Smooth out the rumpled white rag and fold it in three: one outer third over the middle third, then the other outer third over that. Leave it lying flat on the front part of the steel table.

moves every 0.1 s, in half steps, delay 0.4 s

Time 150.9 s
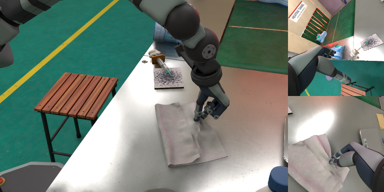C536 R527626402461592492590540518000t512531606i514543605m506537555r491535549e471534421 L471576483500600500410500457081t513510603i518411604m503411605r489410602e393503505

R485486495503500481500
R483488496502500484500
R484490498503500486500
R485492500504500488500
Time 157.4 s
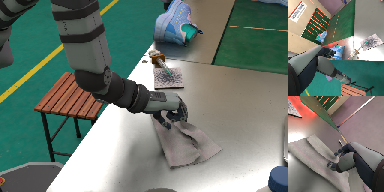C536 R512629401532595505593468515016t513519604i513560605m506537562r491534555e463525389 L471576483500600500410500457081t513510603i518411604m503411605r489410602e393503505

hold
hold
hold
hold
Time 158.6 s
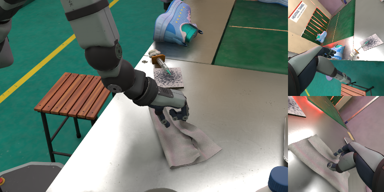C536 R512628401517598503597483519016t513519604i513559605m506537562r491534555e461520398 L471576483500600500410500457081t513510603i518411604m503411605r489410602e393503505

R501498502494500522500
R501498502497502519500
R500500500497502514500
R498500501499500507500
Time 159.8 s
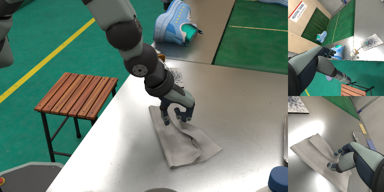C536 R512628401488599498598512518016t513519604i513559605m506537562r491534555e460518408 L471576483500600500410500457081t513510603i518411604m503411605r489410602e393503505

Rt500499500i500500501
Ri500501500
Rt500502500i500497500r500500499
Rt500500501i500499500r500500501
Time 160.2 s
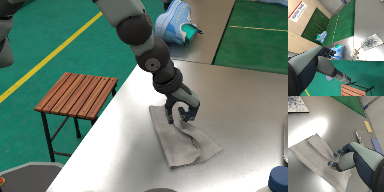C536 R514628401480598496596521519010t513523604i513555605m506537562r491534555e461519409 L471576483500600500410500457081t513510603i518411604m503411605r489410602e393503505

Rt500503500i500497500
R498498501t499503500i500496500r500500501
R501500502t499504500
R503500503501500497500t500504500i501495500
R503500501t500503500i500496500
R501500502t500504500i500496500
R501500502501500497500t500504500i500495500
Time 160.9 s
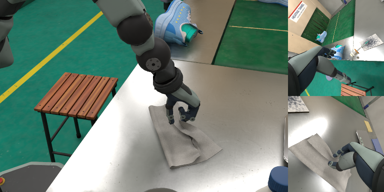C536 R514628401480598496596521519006t513525604i513552605m506537562r491534556e461519409 L471576483500600500410500457081t513510603i518411604m503411605r489410602e393503505

hold
Rt500504500i501495499
R498498501t500504500i501495498
Rt500505500i501495499
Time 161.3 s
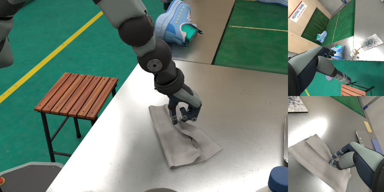C536 R515628401480598496596520519000t512530604i513547605m506537562r491534556e461519409 L471576483500600500410500457081t513510603i518411604m503411605r489410602e393503505

Rt500506500
Rt500507499
Rt500508499i500494498
Rt501508498i501493498r500500499
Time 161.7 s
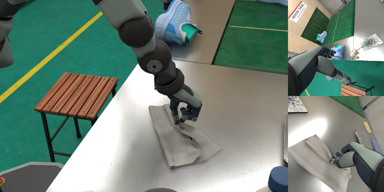C536 R515628401481598497596519519000t513532605i514544605m506537562r491534556e461520409 L471576483500600500410500457081t513510603i518411604m503411605r489410602e393503505

Rt501511496i502490496m500500497r500500497
Rt501512496i502488496
Rt501512496
Rm500500497r500500498
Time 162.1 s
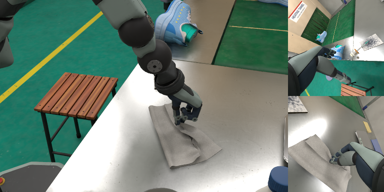C536 R515628401481598497596519519000t512534606i514545606m506537562r491534556e461520409 L471576483500600500410500457081t513510603i518411604m503411605r489410602e393503505

Rr500500498
Rm500500497r500500498
Rm500500497r500500498
Rr500500498
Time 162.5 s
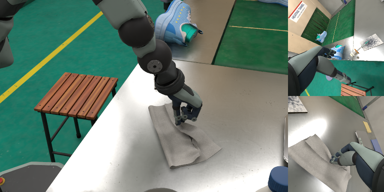C536 R515628401481598497596519519000t511534606i514544606m506537559r491534553e462520409 L471576483500600500410500457081t513510603i518411604m503411605r489410602e393503505

Rr500501498
hold
R498494501499500498500r500501499
R498490501500500494500r500501499
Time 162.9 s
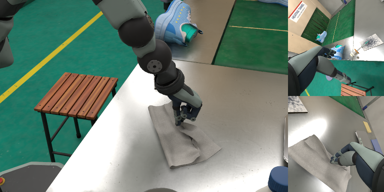C536 R515628401481598497596519519000t509535605i514541605m506537556r491534551e461520409 L471576483500600500410500457081t513510603i518411604m503411605r489410602e393503505

R496488502501500491500
R496486500502500488500
R494486500503500486500
R493486499504500483500
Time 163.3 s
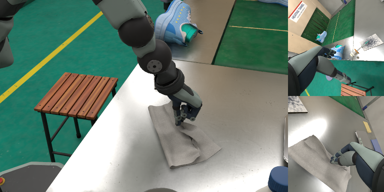C536 R515628401482598497596519519000t509535605i514541605m506537554r491535549e461519409 L471576483500600500410500457081t513510603i518411604m503411605r489410602e393503505

R491488499504500483500
R491488499502500484500
R488490498502500484500
R488490498502502484500
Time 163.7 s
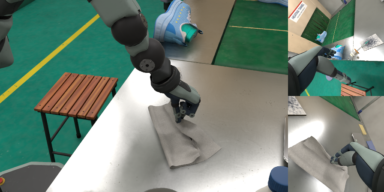C536 R515626402490599498598510519000t509535605i514541605m506537554r491535548e459517408 L471576483500600500410500457081t513510603i518411604m503411605r489410602e393503505

R489492500503500486500
R489494500503500490500
R491496499502500495500
hold
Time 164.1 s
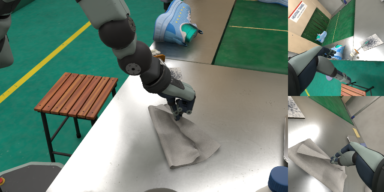C536 R514624401502600500598498519000t509534605i514541605m506537554r491535548e457515405 L471576483500600500410500457081t513510603i518411604m503411605r489410602e393503505

hold
R496498502499500498500
R494498500500500496500
R488498498501500493500
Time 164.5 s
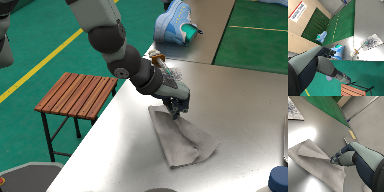C536 R512622401510600502598490519000t509534605i514541605m506537554r491535548e456515402 L471576483500600500410500457081t513510603i518411604m503411605r489410602e393503505

R485498495502500488500
R481500497503500486500
R480502498504498483500
R480502498503500481500
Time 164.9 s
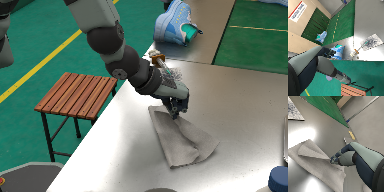C536 R512622401511599502598488519000t509534605i514541605m506537554r491535548e456515402 L471576483500600500410500457081t513510603i518411604m503411605r489410602e393503505

R481504495503500481500
R481508495503500481500
R483510496505500481500
R486510497504500483500
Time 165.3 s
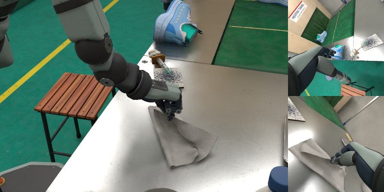C536 R509623400521598504596478519000t509534605i514541605m506537554r491535548e456516394 L471576483500600500410500457081t513510603i518411604m503411605r489410602e393503505

R486510497502500484500
R486512497502500484500
R488512498503500486500
R492508497503500490500
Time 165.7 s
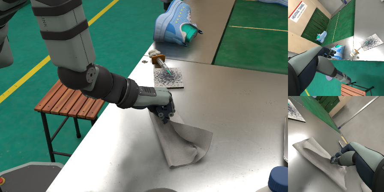C536 R506624399534594507592465518000t509534605i514541605m506537554r491535548e457523379 L471576483500600500410500457081t513510603i518411604m503411605r489410602e393503505

hold
hold
R497498503499500498500
hold
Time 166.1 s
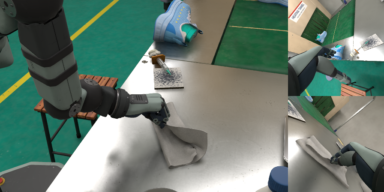C536 R504627399544589509588455517000t509534605i514541605m506537554r491535548e457537363 L471576483500600500410500457081t513510603i518411604m503411605r489410602e393503505

hold
hold
hold
hold
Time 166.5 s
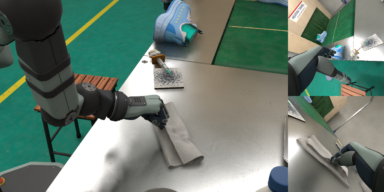C536 R504627398546588509587453516000t509534605i514541605m506537554r491535548e456540360 L471576483500600500410500457081t513510603i518411604m503411605r489410602e393503505

R497498499498498501500
R497498499499498503500t504507498i501497499m500500501r500500501
Rt503497499i499506500m500500505r500499504
R496498500501500502500t503491499i498513501m499500508r500499505
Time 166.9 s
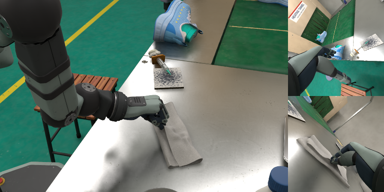C536 R504627398546588509587453516000t509534605i514541605m506537554r491535548e456540360 L471576483500600500410500457081t513510603i518411604m503411605r489410602e393503505

R496498500500500504500t504490499i498515501m499499506r500499505
Rt502491499i498511500m500500504r500499504
R496498502500500504500t501496500i500504500m500500501
R494498502499500509500t500499500
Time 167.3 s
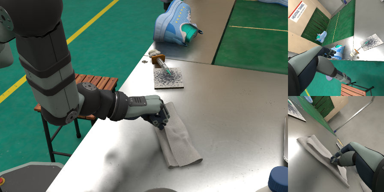C536 R504627398545589509587454517000t510533605i514543605m506537557r491535550e456539361 L471576483500600500410500457081t513510603i518411604m503411605r489410602e393503505

R494496500498498512500i500499500
R494492500496500512500
R496488502495500515500
R497486503496500517500
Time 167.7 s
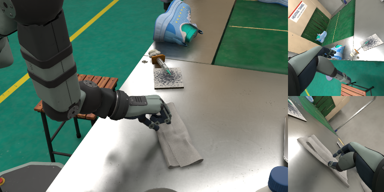C536 R504627398542590509589457517009t513524604i513555605m505536562r492534555e457536364 L471576483500600500410500457081t513510603i518411604m503411605r489410602e393503505

R499484503497500519500
R500480500497500519500
R502480499496500517500
R503480501497500514500
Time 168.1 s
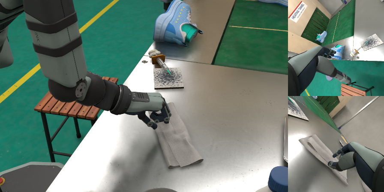C536 R503626398532595507593467519008t513524604i513554605m505536562r492534555e458526376 L471576483500600500410500457081t513510603i518411604m503411605r489410602e393503505

R503482503498500512500
R503484503497500510500
R501490502
R499494503
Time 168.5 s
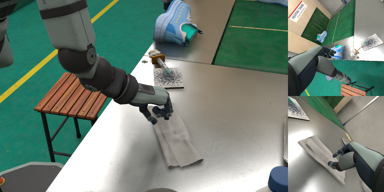C536 R503623398519598504596480520008t513524604i513554605m505536562r492534555e455516392 L471576483500600500410500457081t513510603i518411604m503411605r489410602e393503505

hold
hold
hold
Rt500497501i500505501m500500503r500500501
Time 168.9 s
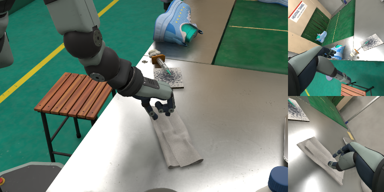C536 R504620399514599503597486520008t513524604i513554605m505536562r492534555e453512399 L471576483500600500410500457081t513510603i518411604m503411605r489410602e393503505

Rt499486502i501516502m499501516r500499511
Rt500474501i503527500m498519535r499509533
Rt500471498i503528498m498546538r498539545
Rt500477497i502518498m499546527r498554535
Rt500487497i503511498m500533509r499548515
Rm500517500r500522501
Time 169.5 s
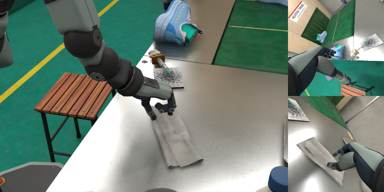C536 R504620399514599503597486520020t512517606i513564607m505536572r492532562e453512399 L471576483500600500410500457081t513510603i518411604m503411605r489410602e393503505

Rr500510498
hold
Rm500502500
hold
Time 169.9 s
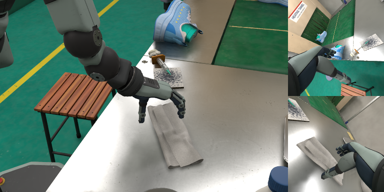C536 R504620399514599503597486520080t512491604i517588605m503583606r489584604e453512399 L471576483500600500410500457081t513510603i518411604m503411605r489410602e393503505

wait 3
R503498497t500504501i500496501m500499500r500499500
R507498491499502503500t500509501i500493501m500496500r500495500
R512500487t500512501i500490501m500492500r500492500
R515500485499500503500t500508501i500490500m500490500r500490500
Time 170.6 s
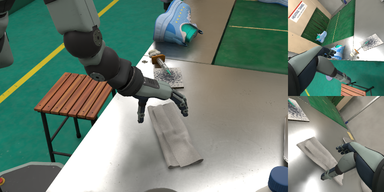C536 R504620399514599503597486520080t512490603i518589604m503590605r489590602e453512399 L471576483500600500410500457081t513510603i518411604m503411605r489410602e393503505

R517500482499500503500t500506500i500495500m500489500r500489500
R518500480499500503500t500505500i500495500m500495500r500495500
R516502476499500503500m500495500r500495500
R515506472500502504500t500504500i500496500m500499500
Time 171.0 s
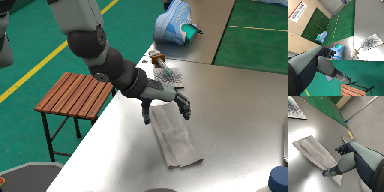C536 R506620396512599503597487519070t513499604i518580605m503584605r489584602e453513399 L471576483500600500410500457081t513510603i518411604m503411605r489410602e393503505

R512508471500502504500t500508500i500495500m500497500
R509506470499500503500t500501500i500499500
R509508468t500498500i500501500
R507510469498500501500
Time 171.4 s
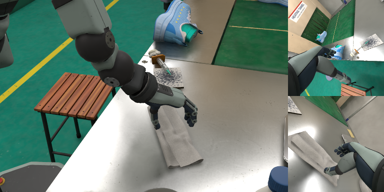C536 R510621391510599502598490519058t513504604i518574605m503576605r489576602e455514397 L471576483500600500410500457081t513510603i518411604m503411605r489410602e393503505

R505514470499500503500
R504514477
R502514484
R501514491
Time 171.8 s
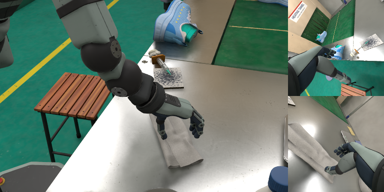C536 R513623385508600502598492519054t512506604i518573605m503574605r490574602e457517393 L471576483500600500410500457081t513510603i518411604m503411605r489410602e393503505

R498514496498500501500
R498512501
R496506502
hold
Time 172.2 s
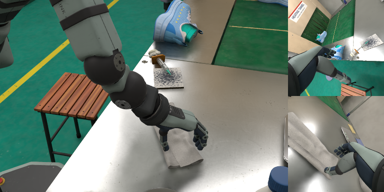C536 R514627380506600501598494519056t512505604i518573605m503574605r490574602e459520389 L471576483500600500410500457081t513510603i518411604m503411605r489410602e393503505

hold
hold
R498500501
R499502503
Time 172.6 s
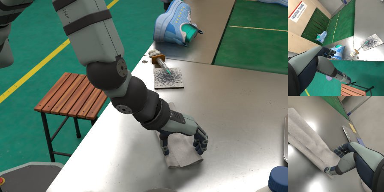C536 R514629380506600501598494519056t512505604i518573605m503574605r490574602e461522389 L471576483500600500410500457081t513510603i518411604m503411605r489410602e393503505

R498504501
R498504501
R498504501
R498504501
R498504501
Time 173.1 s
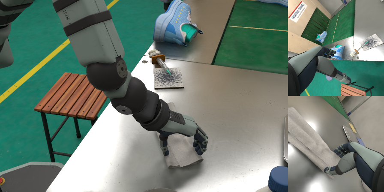C536 R514630380506600501598494519056t512505604i518573605m503574605r490574602e461523389 L471576483500600500410500457081t513510603i518411604m503411605r489410602e393503505

R497504499
R497506499
R498498501
hold
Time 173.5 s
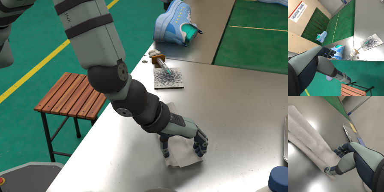C536 R514631380506600501598494519056t512505604i518573605m503574605r490574602e462524388 L471576483500600500410500457081t513510603i518411604m503411605r489410602e393503505

hold
hold
R496498500t500501500
hold
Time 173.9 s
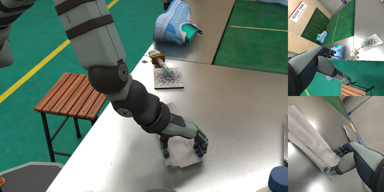C536 R514631380506600500598494519056t513505604i518573605m503574605r490574602e462524388 L471576483500600500410500457081t513510603i518411604m503411605r489410602e393503505

hold
hold
R498500501
hold
hold
